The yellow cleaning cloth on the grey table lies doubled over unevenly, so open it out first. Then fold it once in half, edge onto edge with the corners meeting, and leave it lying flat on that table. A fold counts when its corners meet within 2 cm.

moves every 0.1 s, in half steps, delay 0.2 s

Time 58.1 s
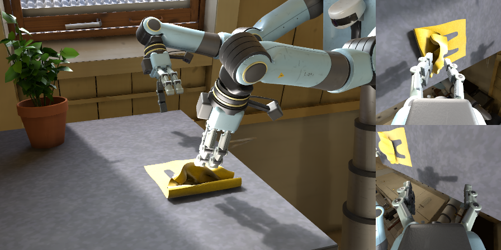C516 R486572551522582447470558576104e547539607 L506575455473588538495459591029e590537472

L497496508472484484507
L500496506472486484500
L498494506473486487506
L497494508475486487500
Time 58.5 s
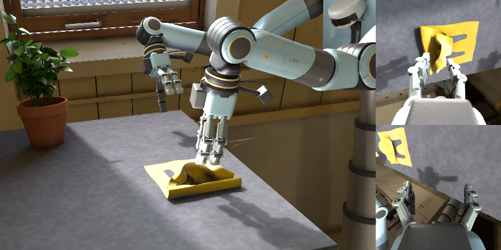C516 R486572551522582447470558576104e547539607 L506574457479596519482477596042e588540478

L498496506479488489503
L501496504482492490500
L501498503489494494500
L499498502494498498500
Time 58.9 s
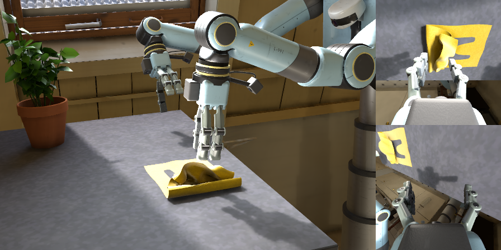C516 R486572551522582447470558576104e547539607 L505573458487599500472496596050e584541485

hold
hold
hold
L501508503499500496497
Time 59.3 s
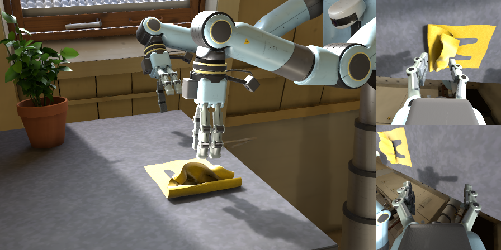C516 R486572551522582447470558576104e547540607 L505573458488599496470500595050e583540487

L500520506497498491493
L497532509492498487500
L496540511491498484500
L497542509493498489500
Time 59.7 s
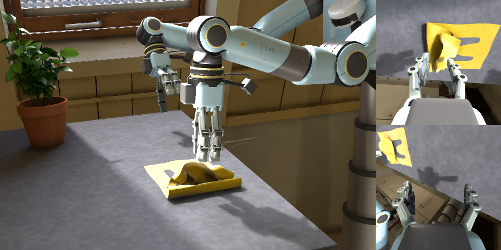C516 R486572551522582447470558576104e547540607 L505577459494600493470505595043e581539489

L499538504496500494500
L502528501
L502518501
hold
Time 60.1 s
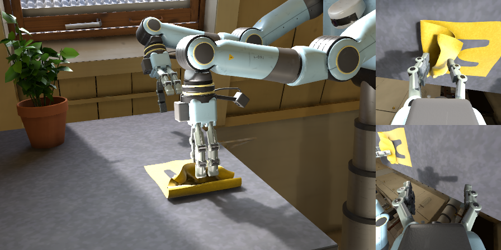C516 R486572551522582447470558576104e547540607 L504585460501599490470510595043e579537492

L500502500
hold
hold
hold
